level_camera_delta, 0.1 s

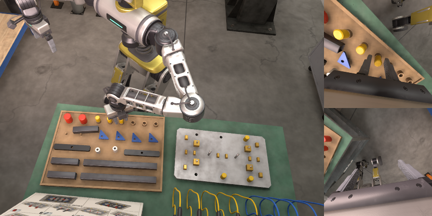R -461 806 804, 0 100 0, -75 0 66, 110. L -127 988 532, 0 100 0, 91 0 42, 35. Base. Camera 1032, 5 85 52, 100 -6 0

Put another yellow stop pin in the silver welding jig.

L500500500500500500465 B500500500
